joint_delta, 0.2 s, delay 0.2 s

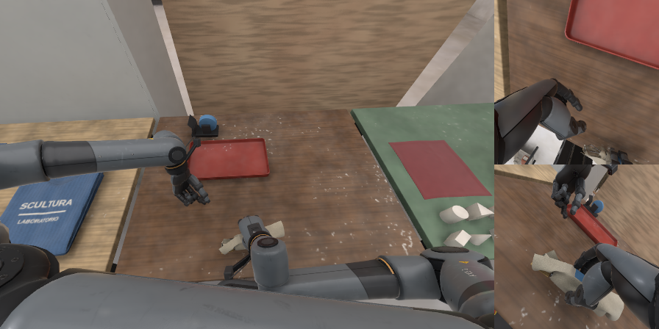R joints 27 40 -95 128 -14 -80 84, 288 21 53, -2 -1 -100, 93 36 -2, 39, tips 17 16 123, 26 72 124, 6 71 124, -14 43 56. L joints 48 73 -76 117 97 -70 118, 386 180 84, -45 -72 -53, 1 -59 80, 10, tips 17 -28 124, 25 -64 125, 6 -44 75, -13 -40 66. Torso joints 759. Base. Head 6 54. Camera 123 7 684, 58 6 -81, 10 -100 0

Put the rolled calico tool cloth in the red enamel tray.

R500500500500500500500485t500511499i499493499m500496499r500500500 L500500500500500500500501t500500500i500499500m500500500r500500500 B500500518
